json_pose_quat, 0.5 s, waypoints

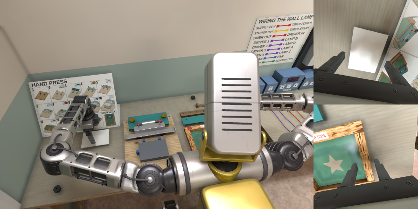R 310 -243 52, 0 0 -100, 0 -100 0, 46. L 436 468 63, 0 0 -100, 100 0 0, 108. Base. Camera -217 229 814, 72 -10 -68, -17 -99 -3
{"right": {"position": [0.310, -0.243, 0.052], "rotation": [0.000, 1.000, 0.002, 0.002], "gripper": 0.046}, "left": {"position": [0.436, 0.468, 0.063], "rotation": [0.002, -0.708, -0.706, 0.000], "gripper": 0.108}, "base": [0.000, 0.000, 0.000]}

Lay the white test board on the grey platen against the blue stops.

{"right": {"position": [0.310, -0.243, 0.016], "rotation": [0.000, 1.000, 0.000, -0.001]}, "left": {"position": [0.436, 0.472, 0.023]}}
